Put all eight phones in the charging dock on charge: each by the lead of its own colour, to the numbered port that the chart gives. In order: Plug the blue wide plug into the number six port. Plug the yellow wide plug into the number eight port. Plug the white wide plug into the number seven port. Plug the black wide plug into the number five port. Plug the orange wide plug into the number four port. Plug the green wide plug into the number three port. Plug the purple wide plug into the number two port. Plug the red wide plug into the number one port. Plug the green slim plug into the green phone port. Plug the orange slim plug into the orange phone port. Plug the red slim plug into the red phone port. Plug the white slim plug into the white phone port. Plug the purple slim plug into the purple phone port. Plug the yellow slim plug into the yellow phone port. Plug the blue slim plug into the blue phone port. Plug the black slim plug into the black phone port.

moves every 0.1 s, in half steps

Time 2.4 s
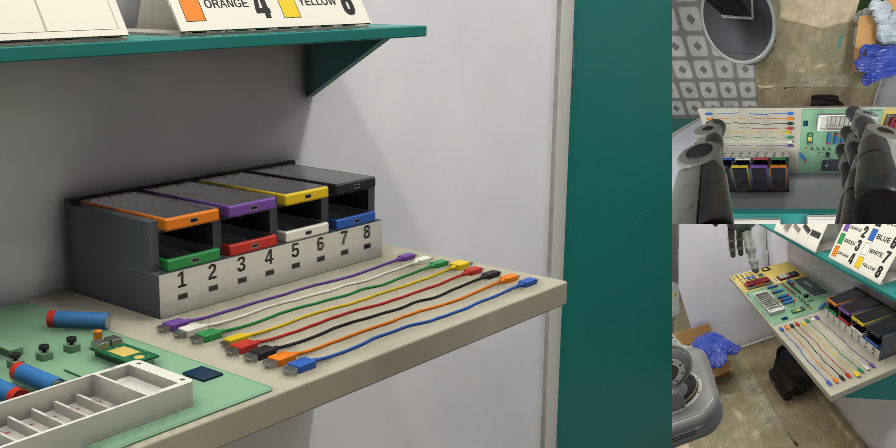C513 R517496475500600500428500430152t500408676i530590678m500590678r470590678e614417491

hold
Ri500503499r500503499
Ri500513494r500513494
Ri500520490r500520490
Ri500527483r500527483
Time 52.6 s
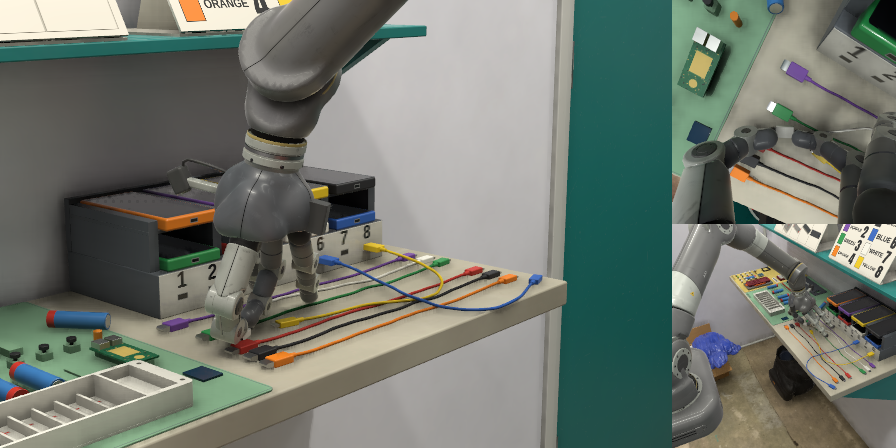C513 R474586512480598507529499596016t500480658i530621660m500520661r470625657e560458477

Ri500498501r500493506
Rt500502499i500496503m500496498r500493506
Ri500492506r500493506
R499498498500500500500i500492506r500492506
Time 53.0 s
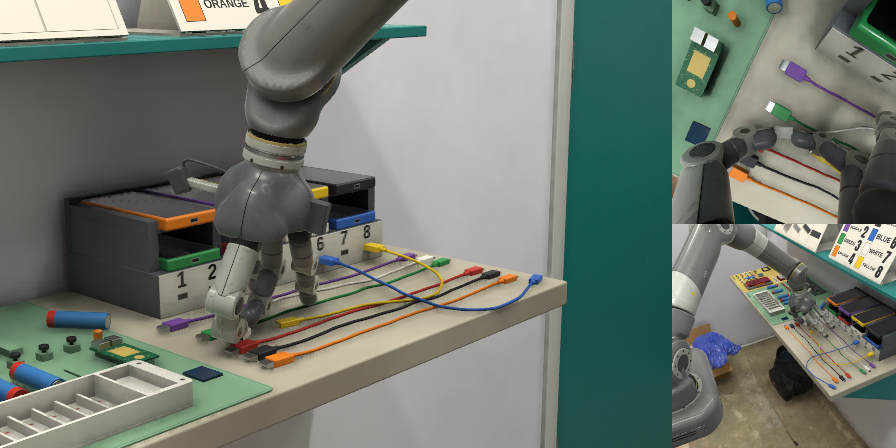C513 R474586513480598507529499596016t500479658i530619662m500519660r470622659e560458477

R499492498i500492506
R499484498i500493505r500493506
R500476500i500495503m500496498r500492506
R501476502
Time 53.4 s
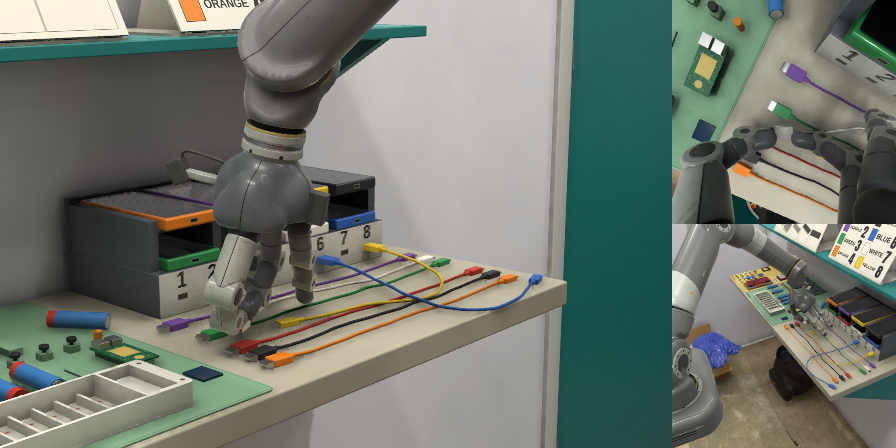C513 R474583512480598507529499596016t500479658i530608670m500519660r470614666e562457476

Ri500498501r500497502
R500498500i500498501r500498501
hold
Rr500498501
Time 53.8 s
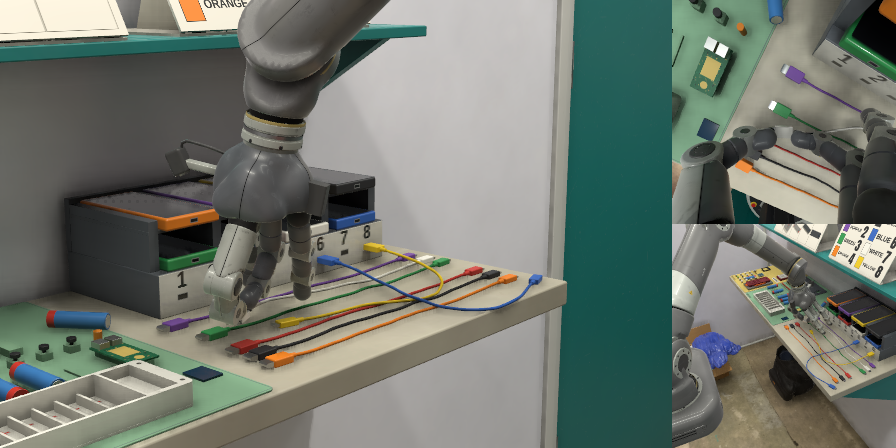C513 R474581513480598507529499596016t500479658i530606671m500519660r470609669e562456476

R501500502502504499500r500497502
R503500501506512499500
R504502498511520500500
R506502498513528501500
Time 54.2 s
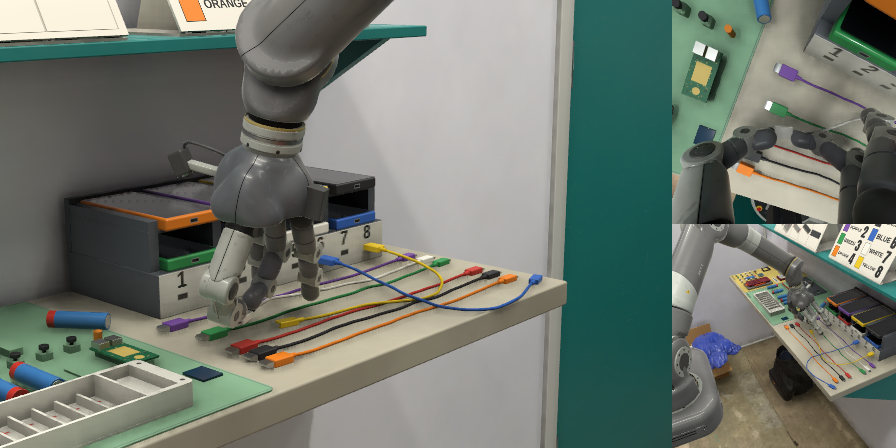C513 R475581513482597514540494592016t500479658i530605671m500519660r470607671e562457471

R504510498513524499500e494528440
R502520499508512499500e490532456
R498522501e491522480
R501512502500502500500
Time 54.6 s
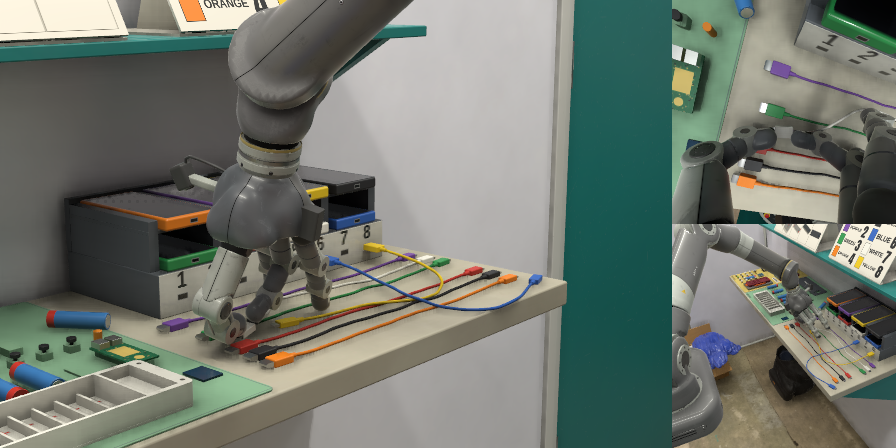C513 R475585513484597521548489587016t500479658i530605671m500519660r470607671e560463463

R502504499
hold
hold
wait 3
Rt500502499m500497499
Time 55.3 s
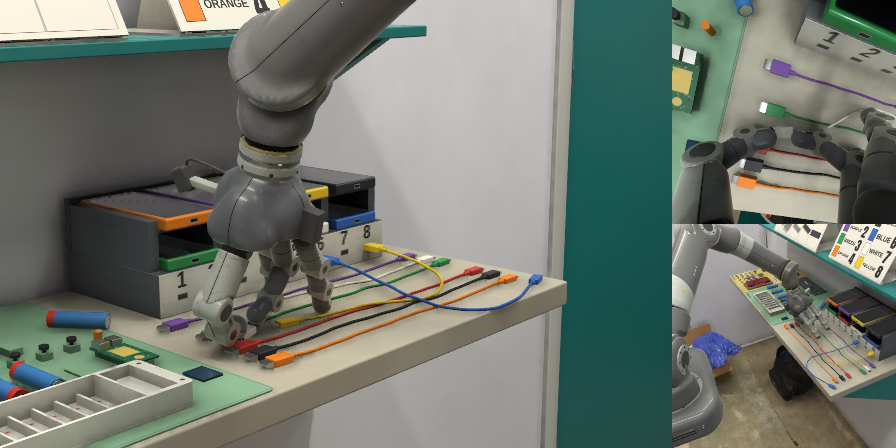C513 R475585513484597520548490587016t500479658i530605671m500519660r470607671e560463462

Rt500501500m500499500
Rt500499500m500501500
Rt500497500m500502500
Rt500496500m500504500
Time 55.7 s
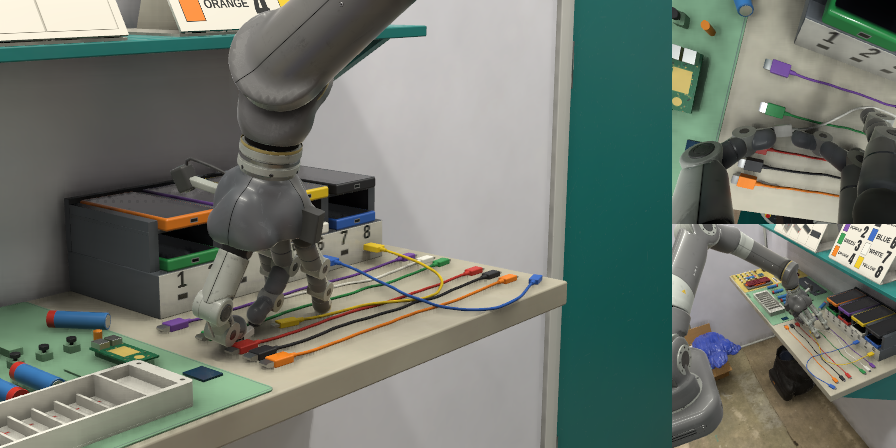C513 R475585513484597520548490587019t500478658i530605671m500520660r470607671e560463463

Rt500496500i500502499r500502499
hold
Ri500502499
hold
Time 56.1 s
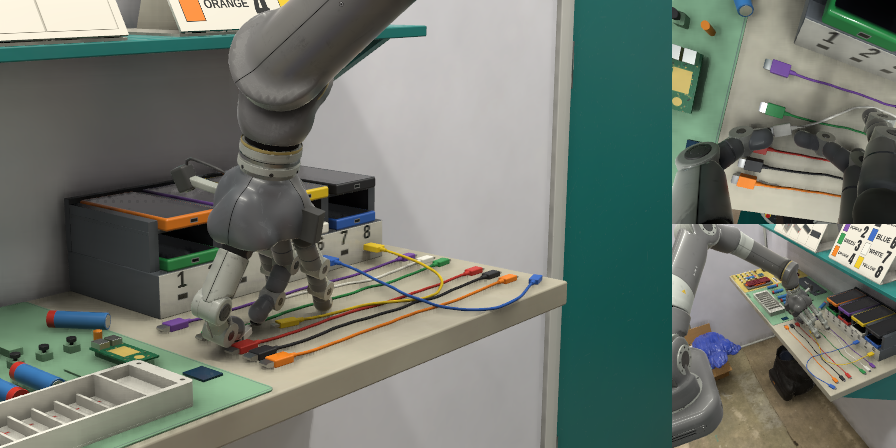C513 R475585513484597520548490587025t500475658i530607670m500523660r470609670e560463462

R500498500
R500492500
R501472502500506500500i500505497r500505497
R501458502497516497500i500511493r500510493
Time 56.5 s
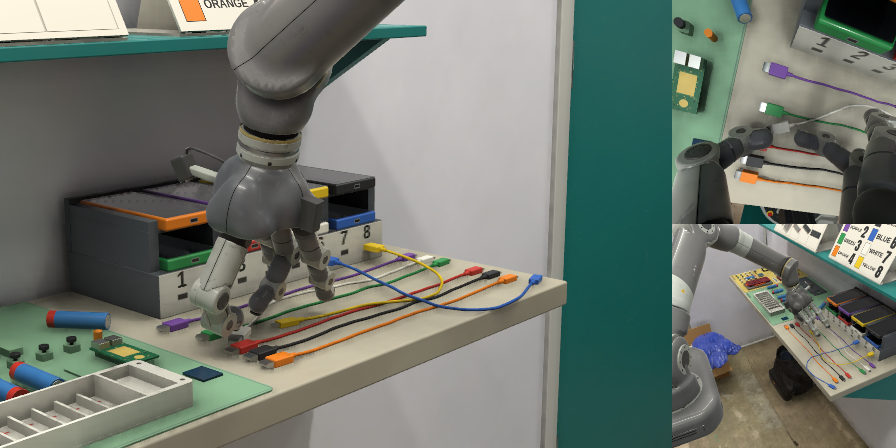C513 R475583513484597521550490586025t500474658i530609669m500523660r470610669e561462462

R499466503489538494500i500512491r500510492
R499484507483562492500i500510492r500507494
R499494509481574491500i500507494r500507494
R501494506479578492500
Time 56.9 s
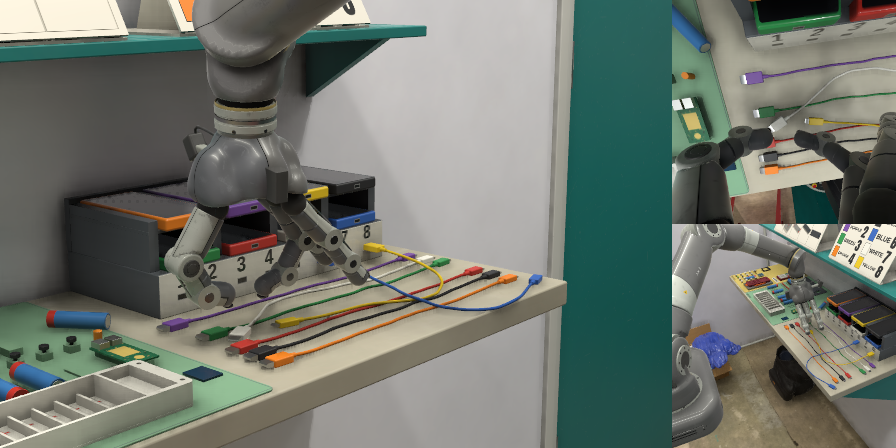C513 R476577514498599512585495553025t500474658i530623659m500523660r470622659e558465465

R501492508477578492500r500504497
R502492510476576495500
R505494511478574499500i500501499
R504494509478572501500r500501499
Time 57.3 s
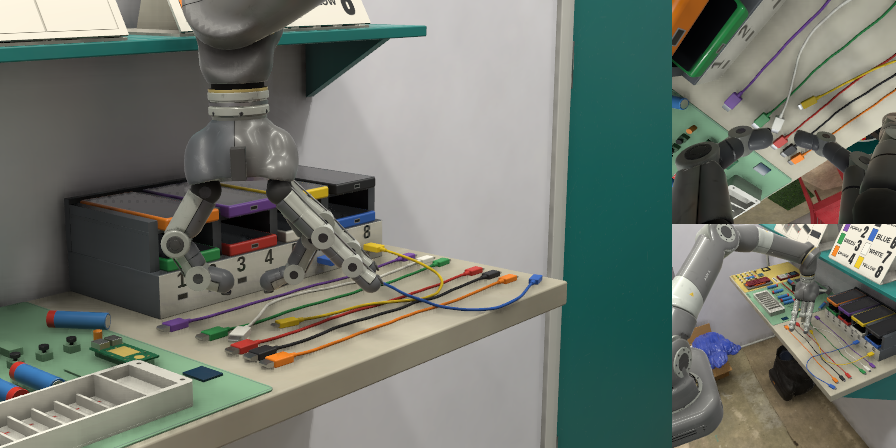C513 R476576515503600495600497497025t500474658i530624658m500523660r470623658e555469475

R505492507479570502500
R505492507480564504500
R505494507485548504500
R502496504490530502500
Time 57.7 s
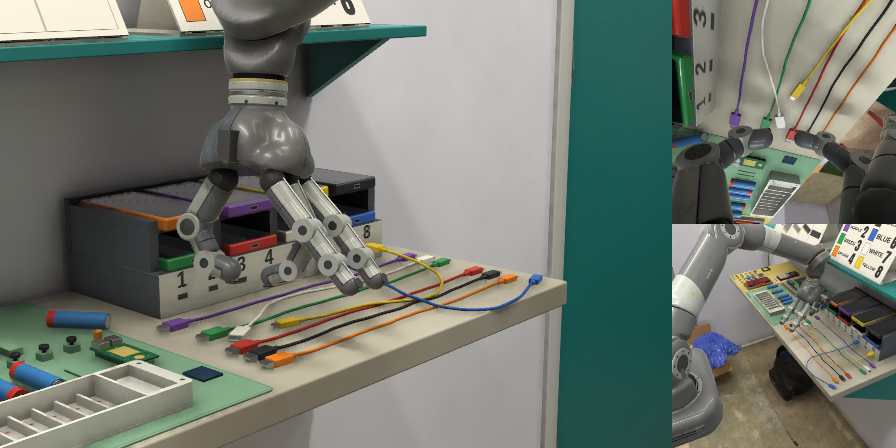C513 R477574516495598483590497456025t500474658i530624657m500523660r470623658e556465480

R501500502496514500500
R501500502498504501500
hold
R503500501500500500500
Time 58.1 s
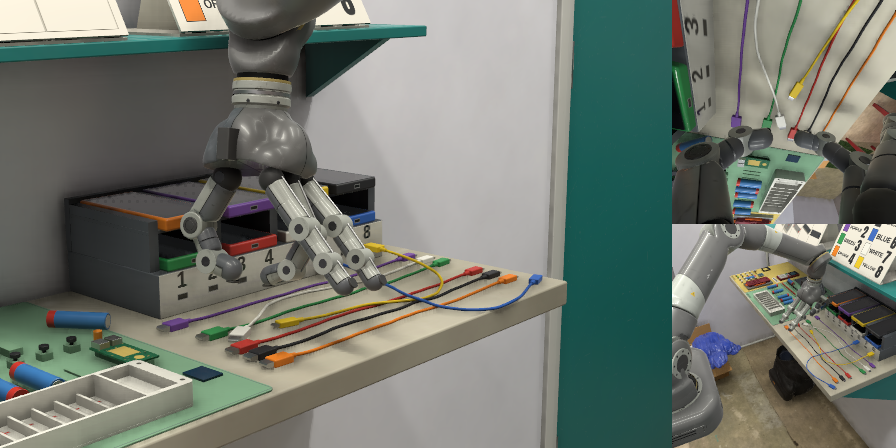C513 R477574516494598481588496452025t500474658i530624657m500523660r470623658e557465481

R500500500
hold
hold
hold
R498512501503490501500t500505500m500495500
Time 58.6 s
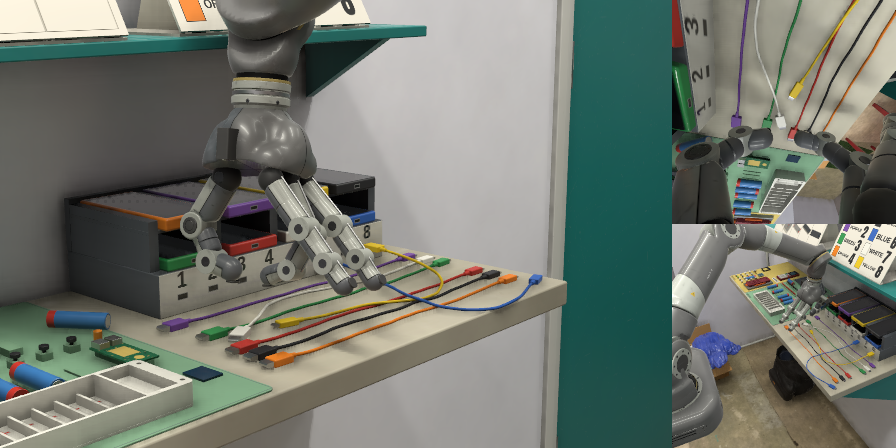C513 R477574516494598482588496452025t500474658i530624657m500523660r470623658e557465481

R496526500507480501500
R493538499509472501500t500505500
R491542499509470501500t500500499i500499501m500498499r500501499
R494538501507480501500t500501499i500494505m500497498r500498502
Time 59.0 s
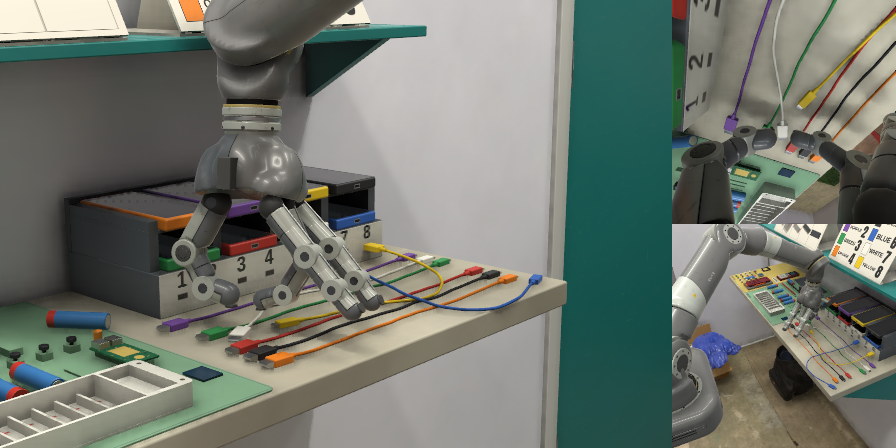C513 R475582516497599486596499470016t500479658i530624657m500518660r470623658e554470480

R498530501503492503500t500499500i500501500m500499500r500501499
R500518500501498502500t500501499i500498502m500497499r500499500
R500508500t500502500i500503497m500501501r500503497
Ri500502498r500505496
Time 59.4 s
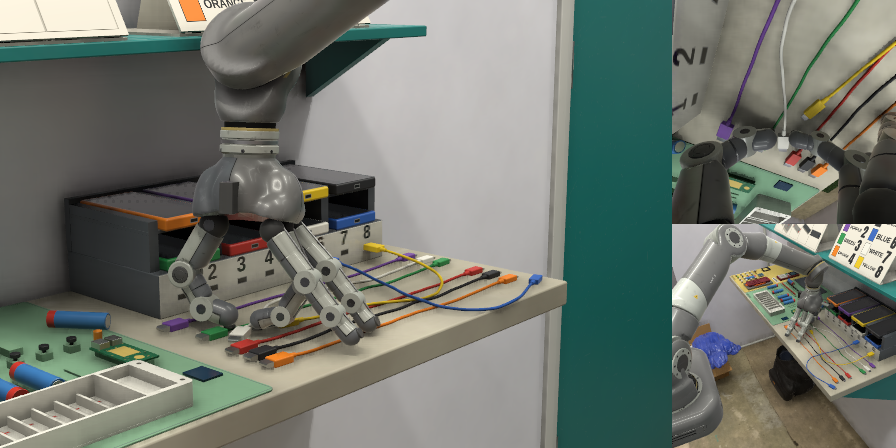C513 R475586516497599488597500474013t500479657i530623659m500516659r470619662e553473480

Rt500501501r500505496
Rr500504497
Rt500500502
hold
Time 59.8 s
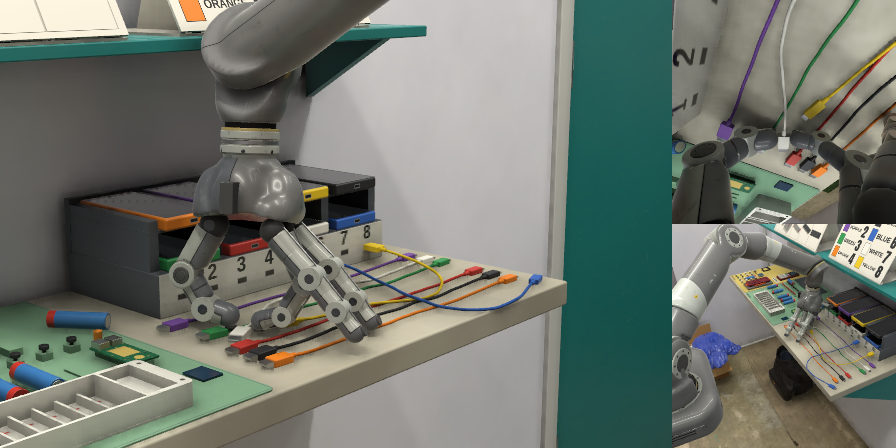C513 R475586516496599488597500474013t500481657i530624657m500517660r470624658e553473480

R499502498
hold
Rt500499501
Rt500504500m500496500
